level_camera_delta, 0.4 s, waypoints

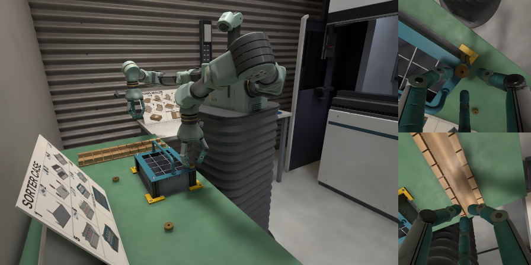R -348 276 1142, -1 100 0, 45 0 89, 14, tips 0 -15 147, 13 7 147, -13 7 146. L -39 356 739, 0 100 0, 100 0 5, 44, tips 0 30 146, 27 -15 147, -26 -15 147. Base. Camera 472, -1 32 95, 100 3 0

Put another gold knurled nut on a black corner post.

R500500500500500500501t500501500i501500500m499500500 L510502423500445500499t500500500i500500500m500500500 B500500500
